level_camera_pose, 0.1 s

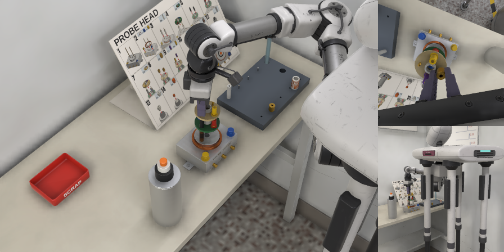R 19 1069 986, 0 100 0, -13 0 -99, 17. Base. Camera 1258, -1 76 65, 100 1 0
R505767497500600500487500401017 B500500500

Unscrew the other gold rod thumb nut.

R505767497500600500518500402032
